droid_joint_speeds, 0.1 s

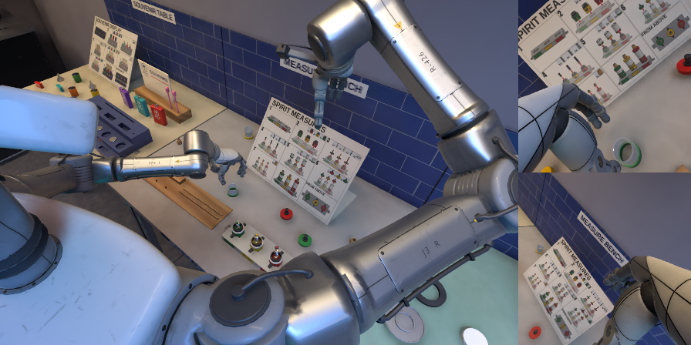R joints 77 63 -36 105 -109 99 -129, 600 -207 500, 0 0 -100, 100 0 0, 104, tips 9 -10 133, 25 112 135, 7 113 135, -11 113 131. L joints 44 34 -60 96 32 -58 39, 676 75 83, 0 0 -100, -87 49 0, 57, tips 13 -14 134, 25 -88 135, 7 -87 135, -11 -43 71. Torso joints 870. Base. Camera -2 -281 892, 65 24 -72, 36 -93 1

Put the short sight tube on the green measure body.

[0.00, 0.00, 0.00, -0.01, 0.00, 0.00, -0.01, 0.00, 0.000, 0.000, 0.000, 0.000, 0.000, 0.000, 0.000, 0.000, 0.000, 0.000, 0.000, 0.000, -0.11, -0.07, -0.04, -0.11, -0.13, 0.11, 0.00, 0.45, 0.000, 0.000, 0.000, 0.000, 0.000, 0.000, 0.000, 0.000, 0.000, 0.000, 0.000, 0.000, -0.001, 0.000, 0.000, 0.00]
